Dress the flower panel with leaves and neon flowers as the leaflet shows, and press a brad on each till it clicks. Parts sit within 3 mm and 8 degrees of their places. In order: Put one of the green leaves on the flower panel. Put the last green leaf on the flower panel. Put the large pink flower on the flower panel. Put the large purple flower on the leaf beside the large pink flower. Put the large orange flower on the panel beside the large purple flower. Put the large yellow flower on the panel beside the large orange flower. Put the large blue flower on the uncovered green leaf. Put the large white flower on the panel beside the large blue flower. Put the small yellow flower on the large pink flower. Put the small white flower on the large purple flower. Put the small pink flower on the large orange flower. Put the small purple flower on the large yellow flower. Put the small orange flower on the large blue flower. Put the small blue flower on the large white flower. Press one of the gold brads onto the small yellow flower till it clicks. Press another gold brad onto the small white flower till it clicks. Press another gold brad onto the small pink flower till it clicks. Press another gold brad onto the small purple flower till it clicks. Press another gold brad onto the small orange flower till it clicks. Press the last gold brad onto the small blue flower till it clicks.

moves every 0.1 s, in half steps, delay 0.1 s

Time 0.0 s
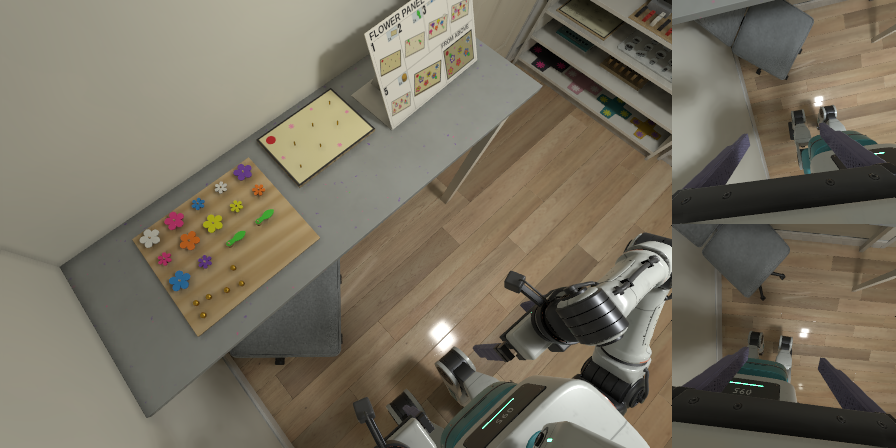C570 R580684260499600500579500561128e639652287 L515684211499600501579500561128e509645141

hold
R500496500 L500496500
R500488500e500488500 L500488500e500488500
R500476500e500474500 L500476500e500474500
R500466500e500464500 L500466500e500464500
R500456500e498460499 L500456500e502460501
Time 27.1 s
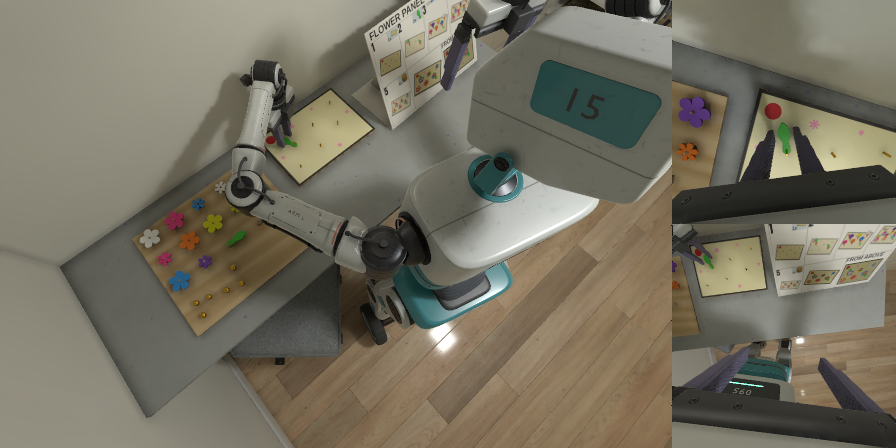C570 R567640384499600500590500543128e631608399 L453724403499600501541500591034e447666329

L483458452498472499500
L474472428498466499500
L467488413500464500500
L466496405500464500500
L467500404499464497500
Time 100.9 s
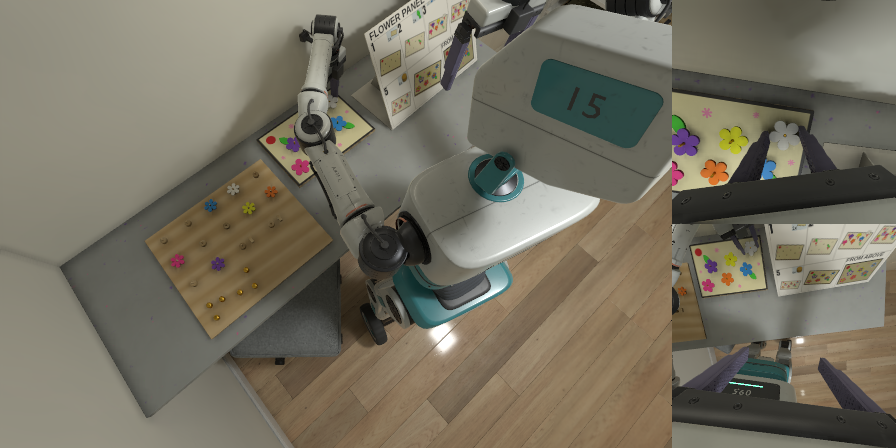C570 R567640384499600500590500543128e631607400 L487725439499600500553501585053e482663364

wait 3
L500506500
L500512500500502500515
L500510500500502500510
hold
hold
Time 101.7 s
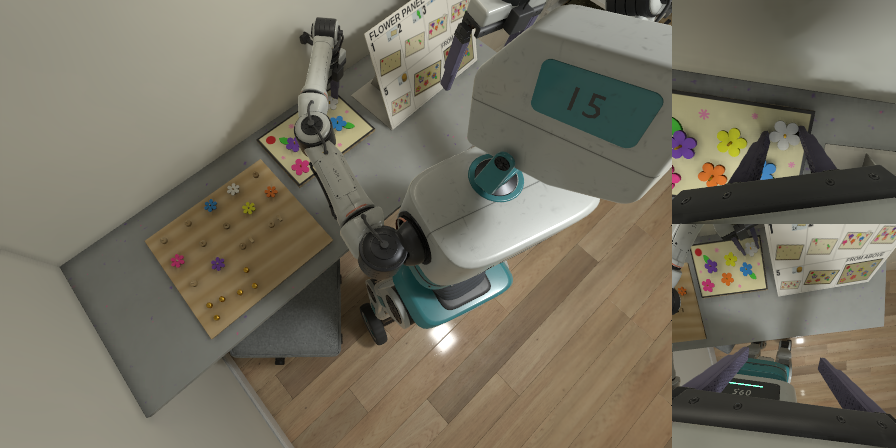C570 R567640384499600500590500543128e631607400 L487727439499600500553501585053e482664364

hold
hold
hold
hold
L500480500
L497462497500498500481
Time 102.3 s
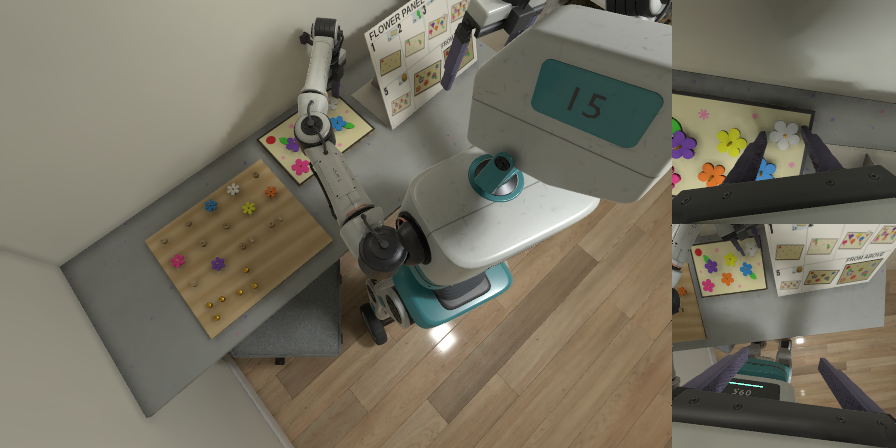C570 R567640384499600500590500543128e631607400 L487726439499600500553501585063e482663364

L487454479501496498500
L471460455500492500500
L456472434500490500500
L448486417499490497500
L445498410499490497500
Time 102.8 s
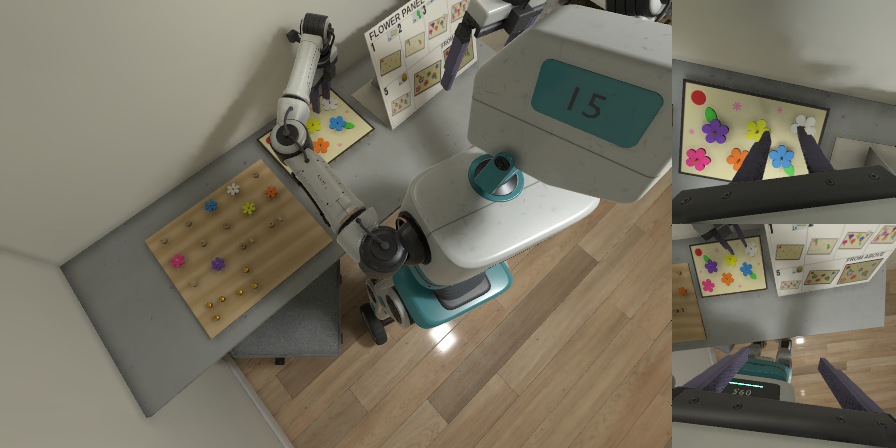C570 R567640384499600500590500543128e631607400 L480717428499600501548500588044e469660356

L446502408498490499500
L446502408498490499500
L446502408496490498500
L446502408496490498500
L447502410498490499500
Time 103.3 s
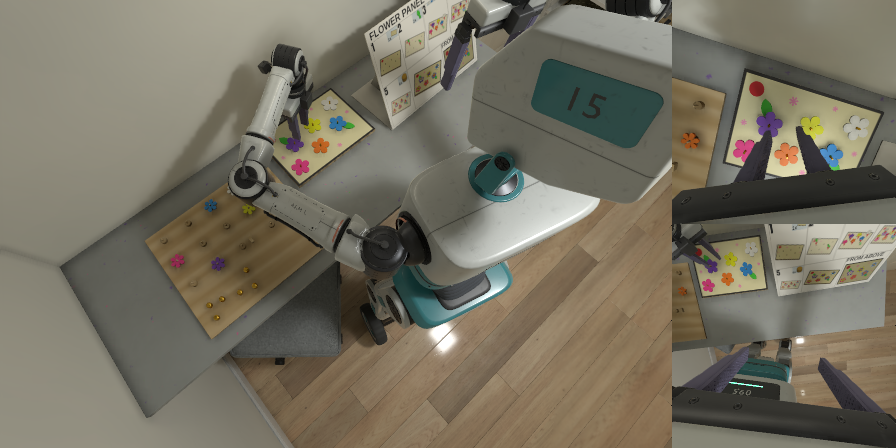C570 R567640384499600500590500543128e631608400 L463717401499600501539500592044e446663328

L447502410498490499500
L447500410498490499500
L445500410498492499500
L445500410498492499500
L447500410498490499500
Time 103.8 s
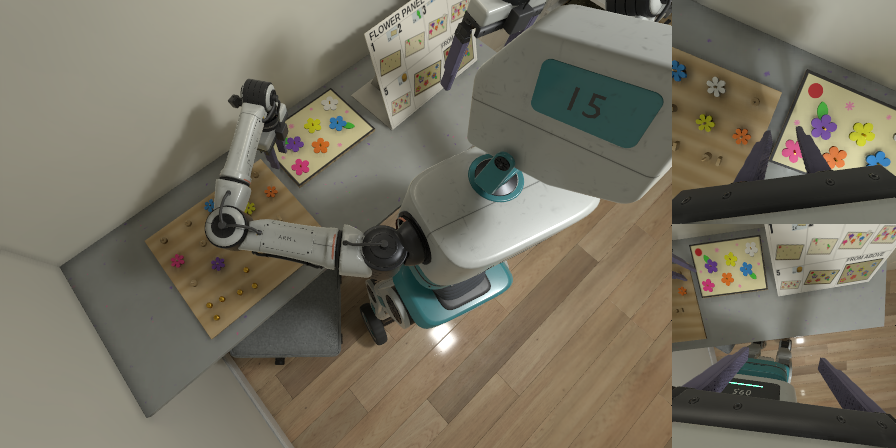C570 R567640384499600500590500543128e631608400 L448717376499600501531499595044e439664302

L447500410498490499500
L447500410498490499500
L447502410498490499500
L452506419498490499500
L458512435498492499500
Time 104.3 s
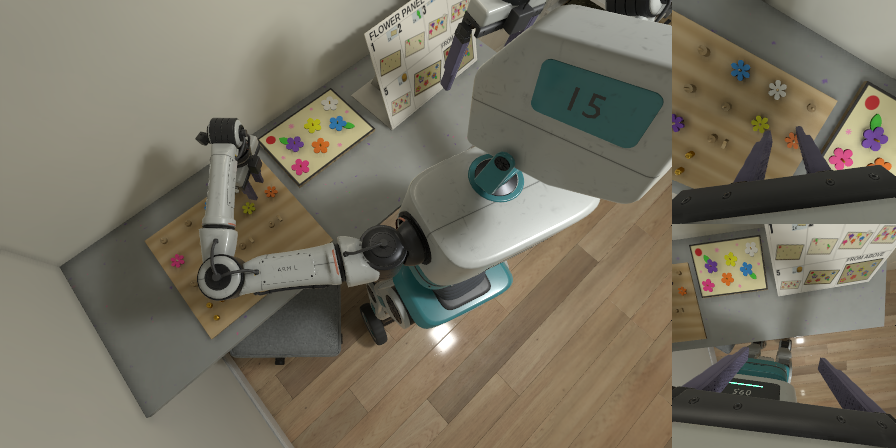C570 R567640384499600500590500543128e631608400 L434717352500600501521500598044e440664278

L470518457499494502500
L484520476499494502500
L493512491
hold
hold
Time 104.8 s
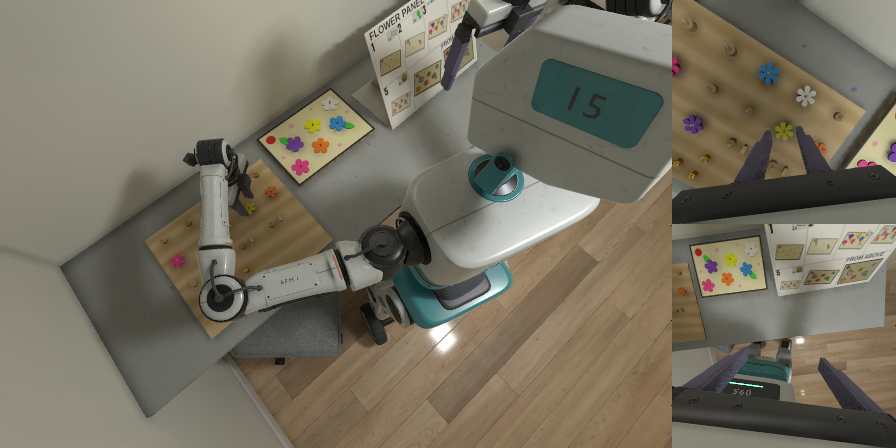C570 R567640384499600500590500543128e631607400 L429721346499600500518500598044e442663272

hold
hold
L502514501
L503526499500502500500
L501526498
L500518500
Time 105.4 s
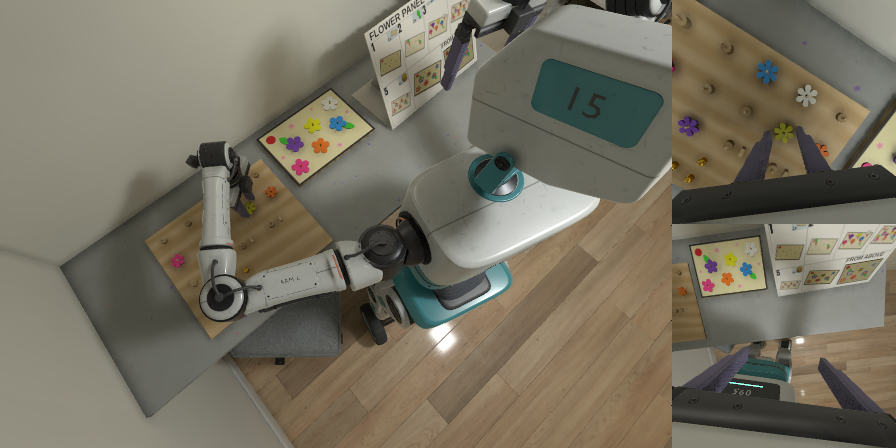C570 R567640384499600500590500543128e631607400 L430724346499600500518500598044e442664272

L501510498
hold
L500500500
L500500500500500500481
hold
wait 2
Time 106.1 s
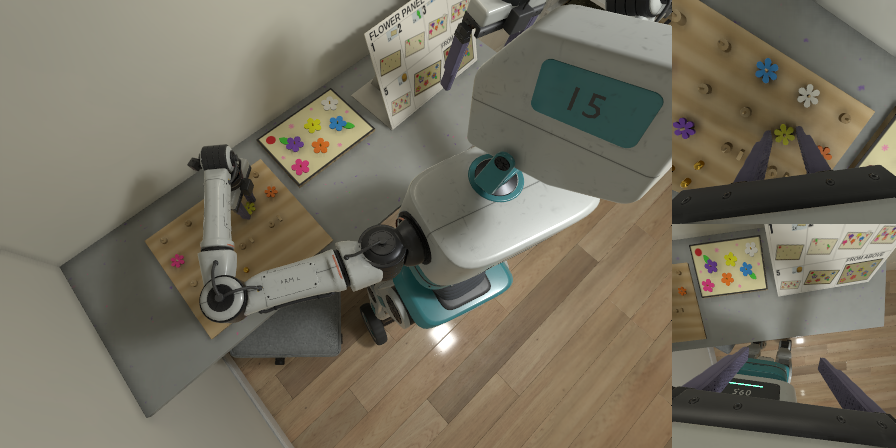C570 R567640384499600500590500543128e631607400 L430726346499600500518500598044e442664272

hold
hold
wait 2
L500480500
L503462503
L521462522500502500500
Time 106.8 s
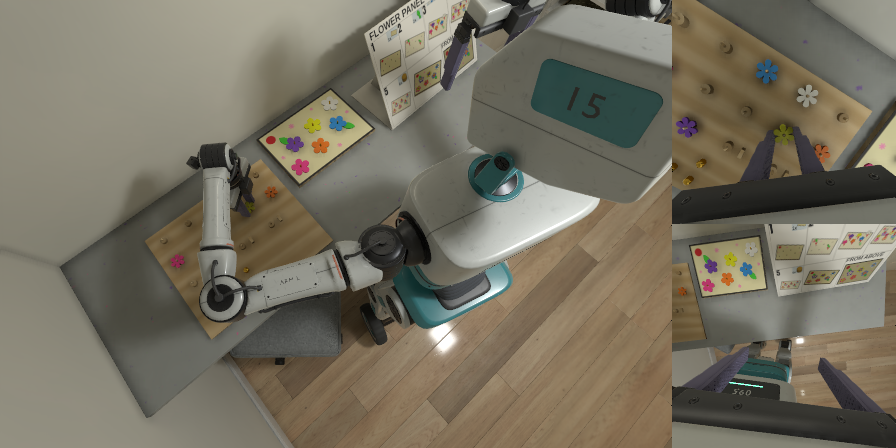C570 R567640384499600500590500543128e631607400 L430723346499600500518500598034e442664272

L541474541500506500500
L557484556500508500500
L564492564500508500500
Re500502500 L571498569500506500500e489498572
L573502570501506498500
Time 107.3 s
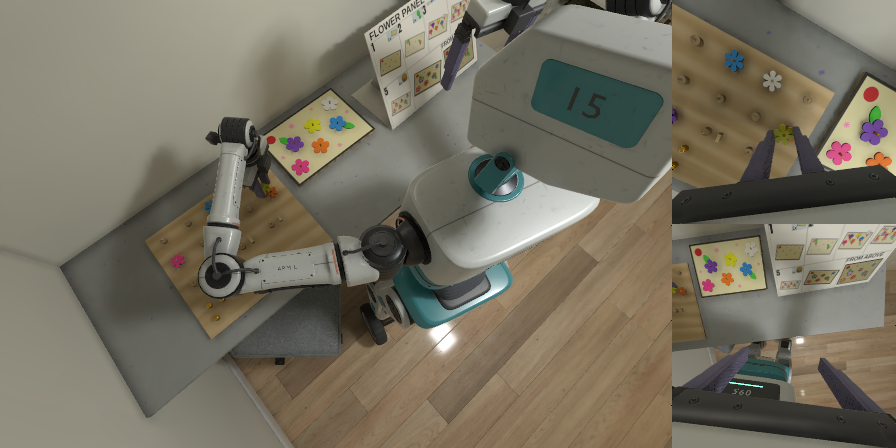C570 R567640384500600500590500543128e631607400 L443718359499600500524500597034e439665283

L572502567501508498500
L571502564501508498500
L562504559501508498500
L552508552500506500500
L536512537502504501500
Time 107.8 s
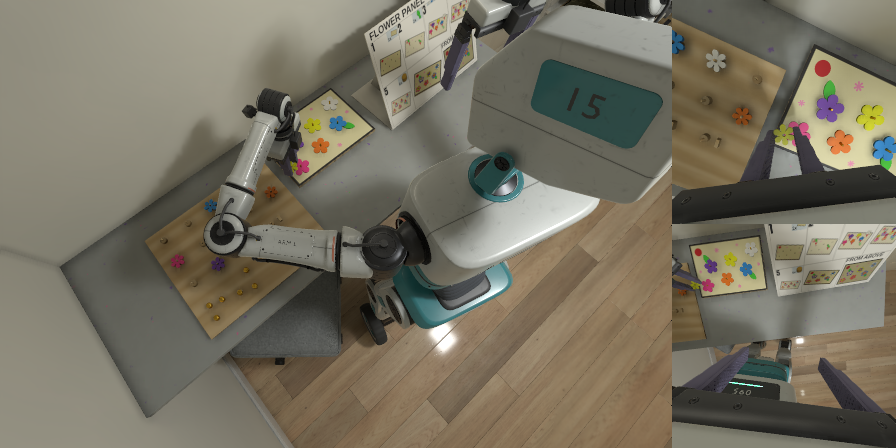C570 R567640384500600500590500543128e631608400 L462719376499600500531501595034e439665304

L521514522502504501500
L510514508
L504510502
L500506500
hold
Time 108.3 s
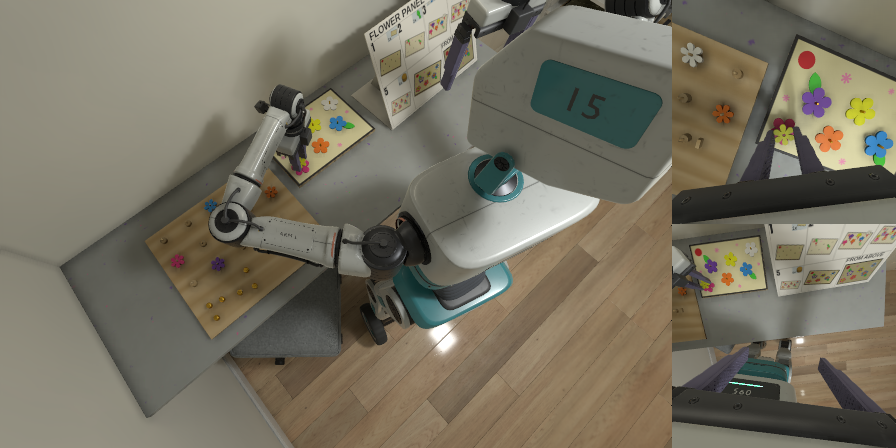C570 R567640384499600500590500543128e631608400 L466722380499600500533500595034e440666310

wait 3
L501502498
L501506498
L500508500
L500506500
L500506500
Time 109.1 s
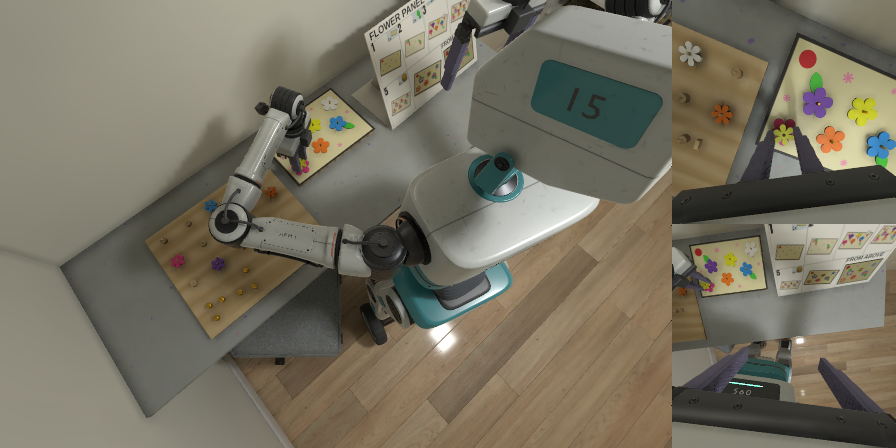C570 R567640384499600500590500543128e631608400 L466723380499600500533500595034e440667310

L500508500
L500508500
L500508500
hold
hold
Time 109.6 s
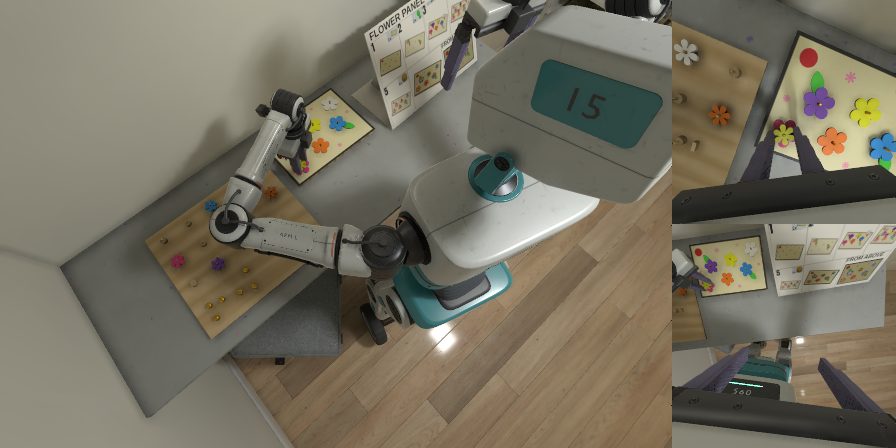C570 R567640384499600500590500543128e631608400 L466725380499600500533500595034e440668310

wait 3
L500502500
L500504500500500500514
L500504500500500500510
hold
hold
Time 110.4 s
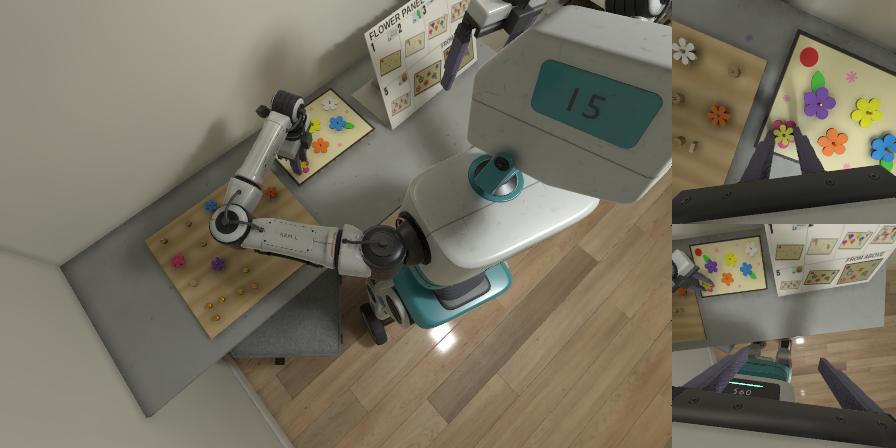C570 R567640384499600500590500543128e631608400 L466726380499600500533500595034e440668310

hold
hold
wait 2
L500482500
L496462498
R500500500 L473458491500502500500
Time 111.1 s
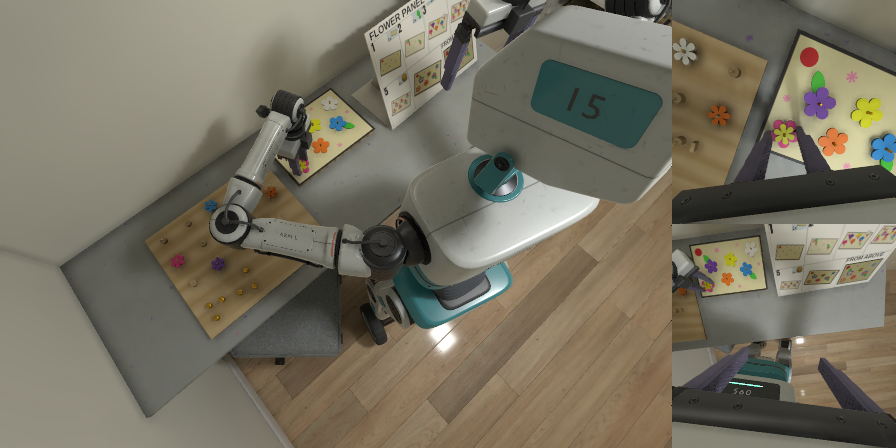C570 R567640384499600500590500543128e631608400 L466725380499600500533500595044e440667310

L446464479500506500500
L422478469501508498500
L408490461498508499500e492490447
L402498461498506499500e495492450
L403500463499506502500
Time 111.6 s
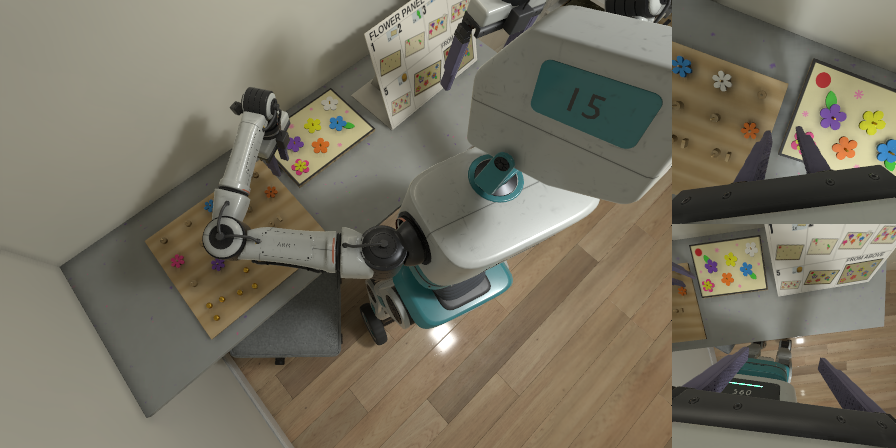C570 R567640384499600500590500543128e631608400 L450717374500600500537500593044e439664301

L402500461501506503500
L402500459499506502500
L412506463500508500500
L425514471499508502500
L449518481
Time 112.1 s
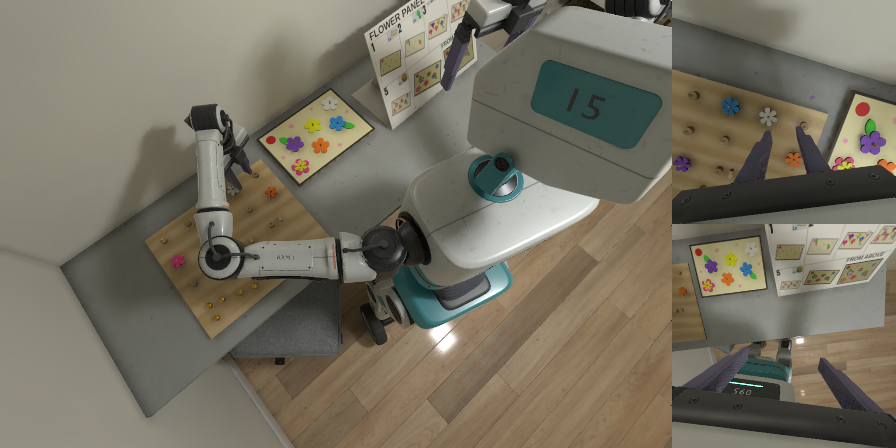C570 R567640384499600500590500543128e631608400 L424717364500600500543500590044e439664291

L473520491499502502500
L488514497
L496504498
hold
hold
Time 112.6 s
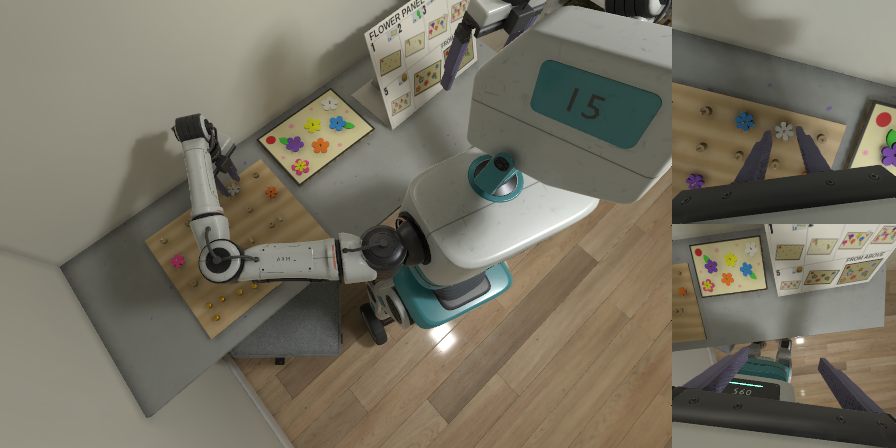C570 R567640384499600500590500543128e631608400 L417721361499600500545500589044e439665290

hold
L500514500
L500526500
L500526500
L500518500
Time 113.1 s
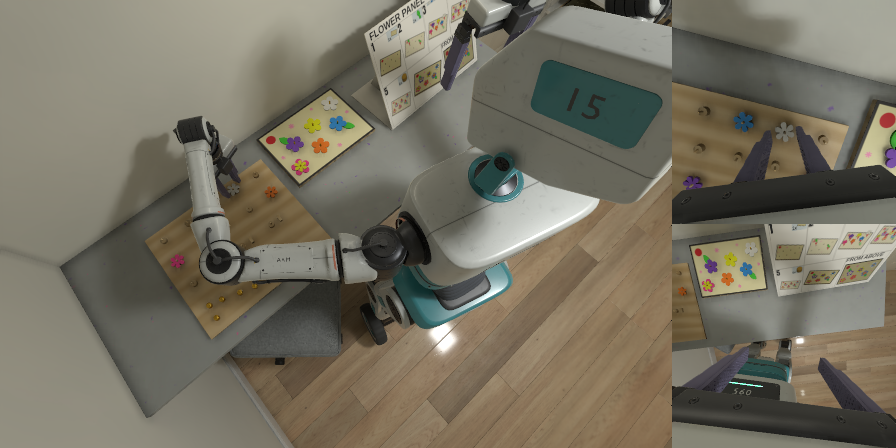C570 R567640384499600500590500543128e631608400 L417724361499600500545500589044e439666290

L500510500
hold
hold
L500502500500500500481
hold
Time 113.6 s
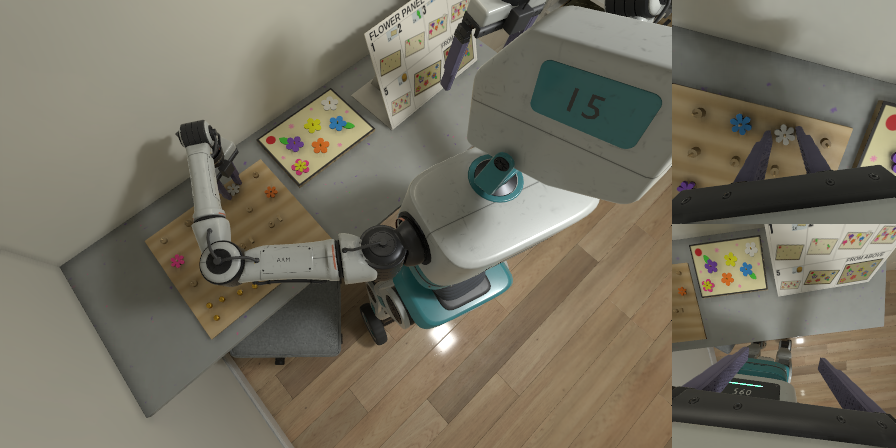C570 R567640384499600500590500543128e631608400 L417726361499600500545500589044e439666289

L500500500
hold
hold
hold
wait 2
L500480500
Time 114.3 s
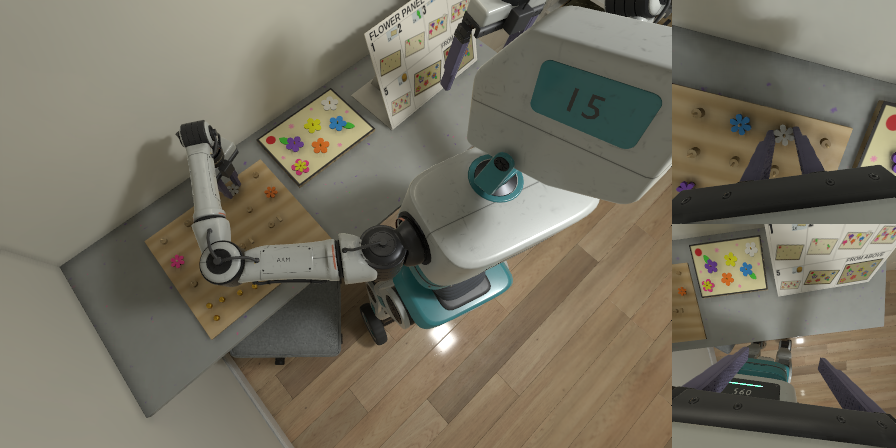C570 R567640384499600500590500543128e631608400 L417726361499600500545500589034e439666289

L503462503500502500500
L518458519500508500500
L539464536500516500500
L556478552500520500500
L566490560500520500500e500494548
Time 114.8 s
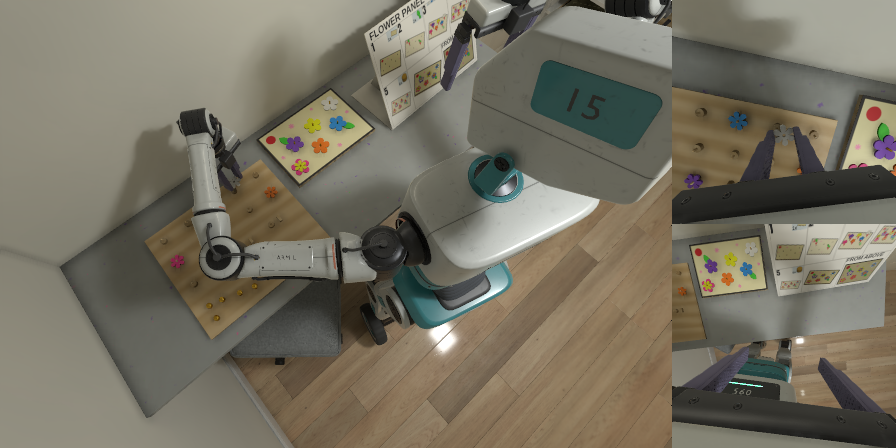C570 R567640384500600500590500543128e631608400 L421718365499600500551500586034e439665293

L571498563500518500500e501496550
L571500563501518498500e504498554
L572500565501520498500e507500561
L572500565501520498500e511500566
L572502565500518500500e513500566
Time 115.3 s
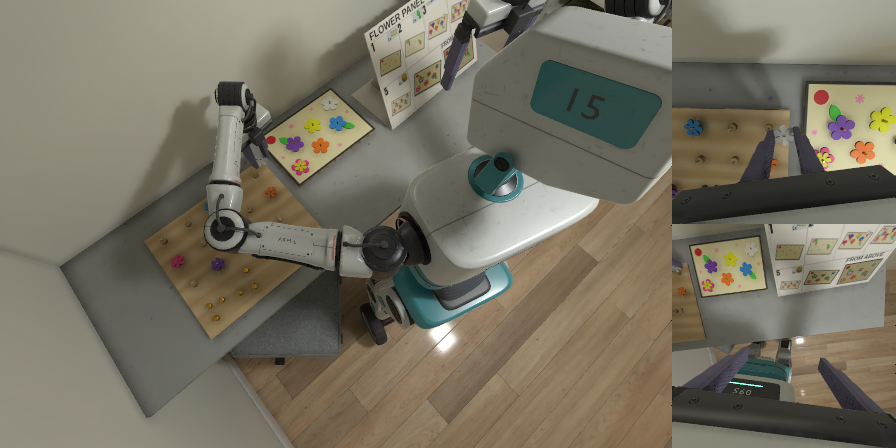C570 R567640384500600500590500543128e631608400 L440717381499600500566500575034e440664308

L569502562500518500500e518500566
L564506555502520501500e519502558
L554510547503518499500e517502548
L538514533501514498500
L522514520501510498500
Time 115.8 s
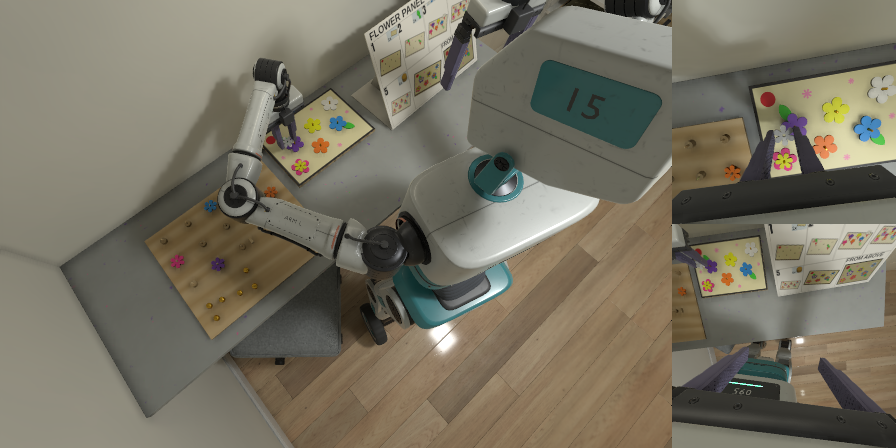C570 R567640384500600500590500543128e631608399 L459719398499600500579500562034e445664326

L510514508
L503510503
L500506500
hold
hold
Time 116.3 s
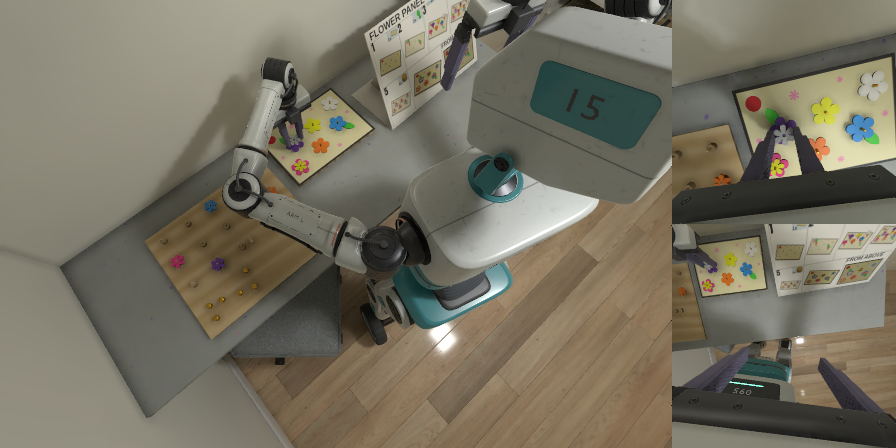C570 R567640384499600500590500543128e631608399 L461721400500600501581500559034e446665327

hold
L500498500499500502500
hold
L500500500
hold
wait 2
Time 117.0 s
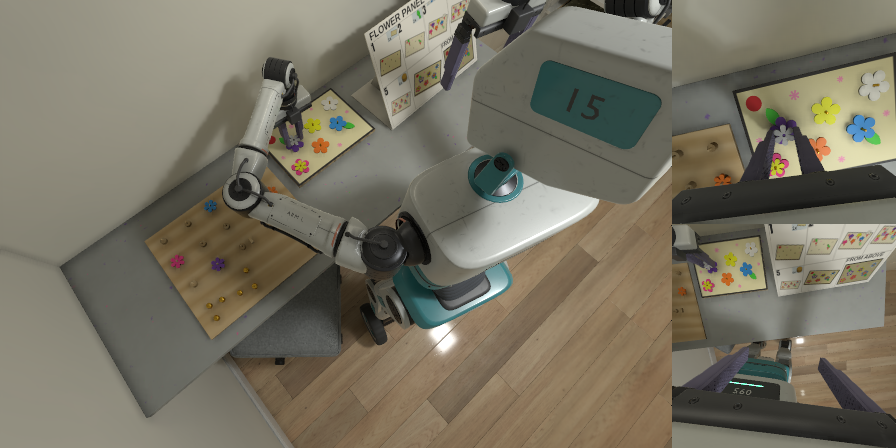C570 R567640384499600500590500543128e631608400 L461721400499600500581500559034e446665327

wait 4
L499502502
L499504502
L500506500
L500508500
L500508500
L500508500
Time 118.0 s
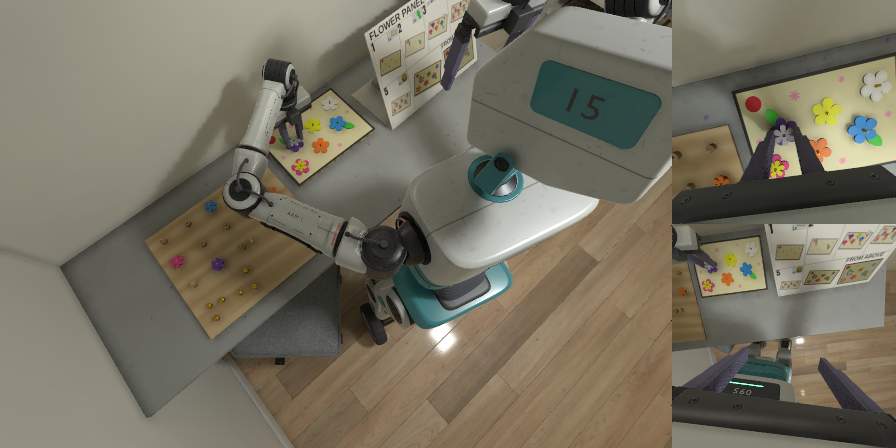C570 R567640384499600500590500543128e631608400 L461722400499600500581500559034e446666327

L500508500
L500508500
hold
hold
hold
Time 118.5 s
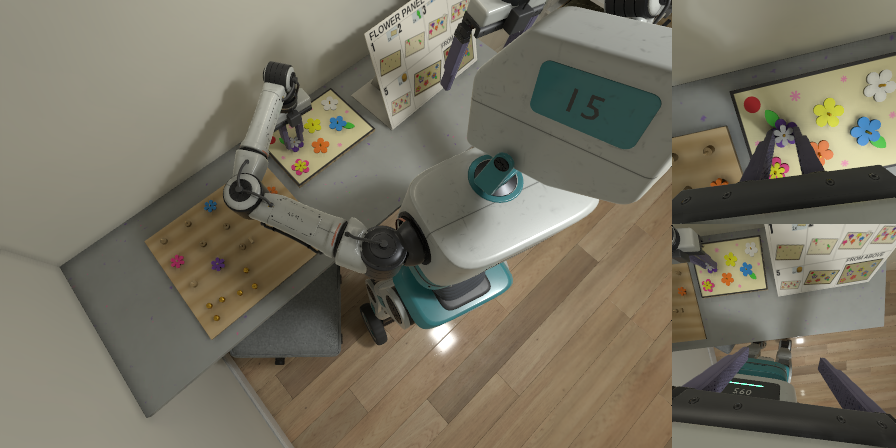C570 R567640384499600500590500543128e631608400 L460724400499600500581500559034e446666327

hold
hold
L500504500
L500506500500500500514
L500504500500500500510
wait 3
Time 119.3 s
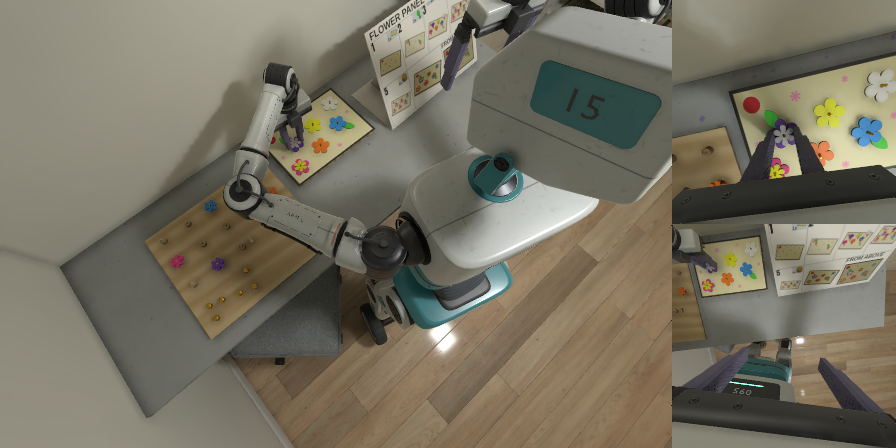C570 R567640384499600500590500543128e631608400 L460725400499600500581500559034e446667327

hold
hold
hold
L500482500
L498464495
L485460474500494500500
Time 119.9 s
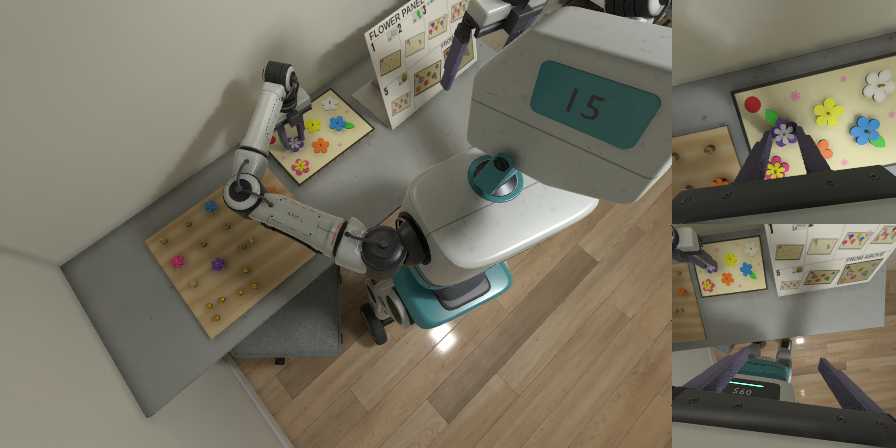C570 R567640384499600500590500543128e631608400 L460721400499600501581500559044e446665327

L468470447500486500500
L457482426500484500500
L455492412500484500500
L453500404498484499500
L453502404498484499500
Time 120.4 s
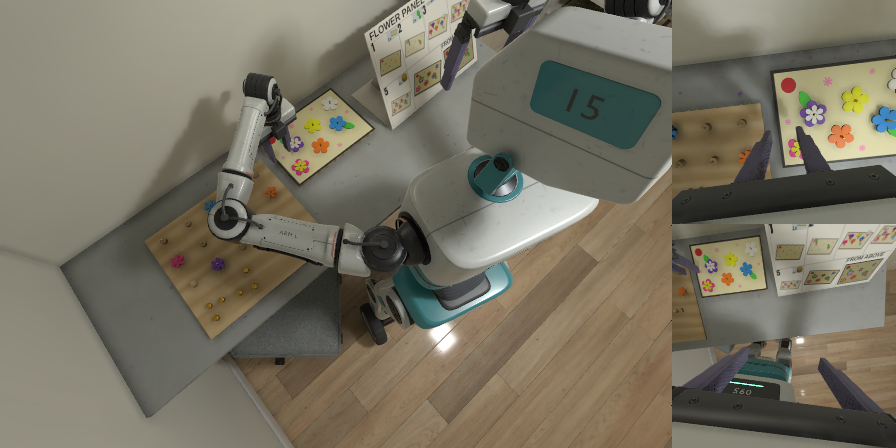C570 R567640384499600500590500543128e631608400 L451717382499600501573500569044e441664312

L453502404498484499500
L451500406498484499500
L447502408498484499500
L443502413500484500500
L440500416500484500500
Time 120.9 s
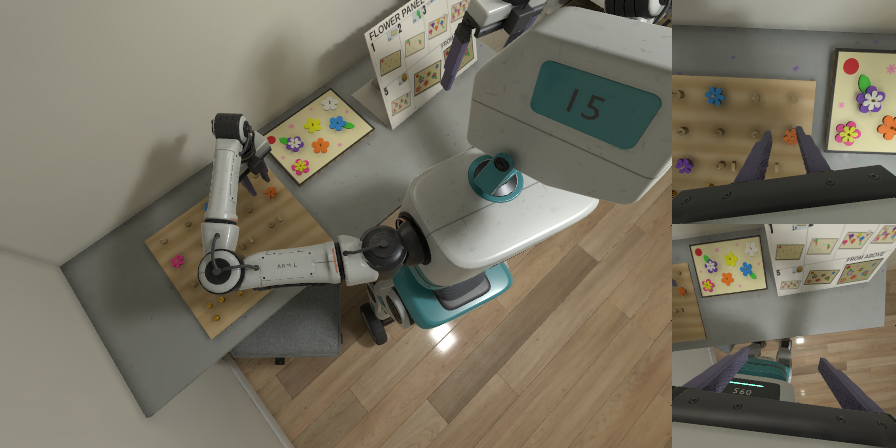C570 R567640384499600500590500543128e631608400 L435717354499600501560500580044e440664280

L435498416498484499500
L429500420498484499500
L426500423498484499500
L423498426499484502500
L419498429499484502500
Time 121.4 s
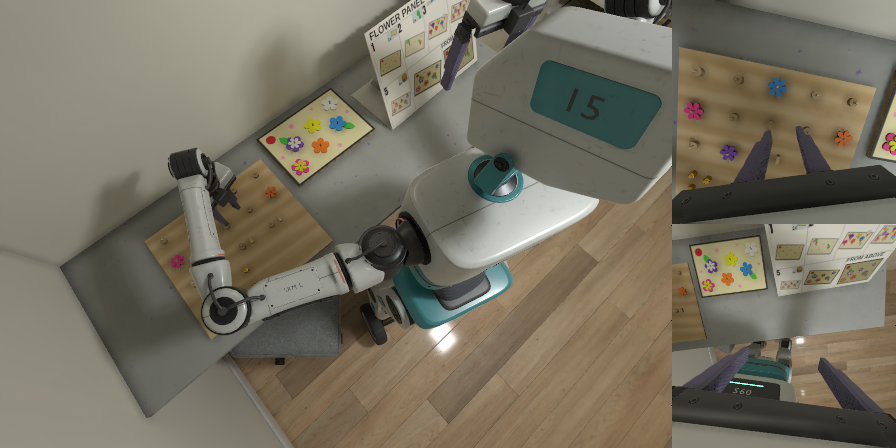C570 R567640384499600500590500543128e631608400 L418717335500600500549500587044e444663267

L418500433499482502500
L417500435499484502500
L417500435499484502500
L419500435499484502500
L427506441499484502500
